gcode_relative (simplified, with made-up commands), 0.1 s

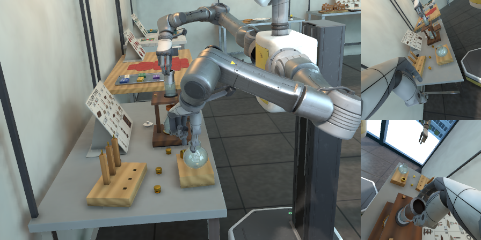R 504 -264 346, 0 0 -100, 25 97 0, 46, tips 13 18 134, 26 81 135, 7 80 135, -11 46 60. L 443 519 315, 0 0 -100, -45 89 0, 20, tips 14 -25 134, 16 -77 135, 7 -47 80, -11 -44 71. Base. Camera 456 1425 727, 1 -94 -35, -100 2 -7

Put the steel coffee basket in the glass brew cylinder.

T1 G91 G1 X-0.3 Y-0.2 Z-5.6 A0.0 B0.0 C0.0 S31.7
T2 G91 G1 X0.0 Y0.0 Z0.0 A0.0 B0.0 C0.0 S20.3
